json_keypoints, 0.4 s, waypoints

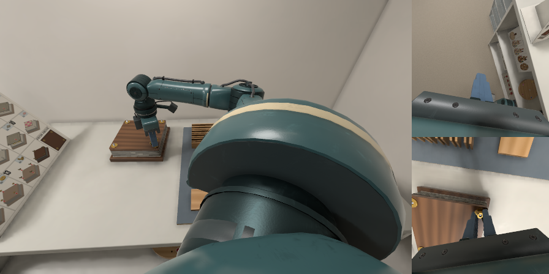R 450 -440 84, 0 0 -100, -76 65 0, 12. L 428 251 202, 37 -1 -93, -1 -100 1, 0. Base. Head -64 40. Camera 66 -76 520, 33 -69 -64, -90 -43 0
{"right": {"points": [449.9, -439.7, 203.8, 462.1, -450.7, 83.8, 437.5, -429.5, 83.8]}, "left": {"points": [383.5, 252.0, 313.7, 428.4, 241.2, 202.5, 428.5, 261.2, 202.4]}, "base": [0.0, 0.0, 0.000], "head": [-1.122, 0.699]}

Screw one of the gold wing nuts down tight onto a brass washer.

{"right": {"points": [450.0, -439.6, 203.8, 472.4, -460.2, 83.9, 427.3, -419.9, 83.8]}, "left": {"points": [383.5, 251.8, 313.9, 428.3, 241.0, 202.7, 428.4, 261.0, 202.6]}, "base": [0.2, 0.1, 0.000]}
